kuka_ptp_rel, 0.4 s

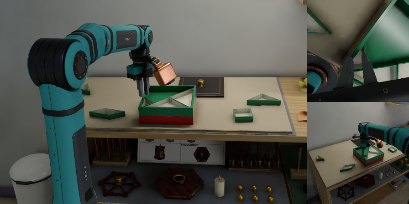R joints -8 0 105 0 75 123, 642 76 912, 0 0 -100, 91 -42 0, 17. Camera -607 -611 1556, 80 42 -43, 43 -90 -6

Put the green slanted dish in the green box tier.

PTP_REL {A1 -7.44, A2 -1.89, A3 2.43, A4 0.53, A5 -0.38, A6 -4.41}
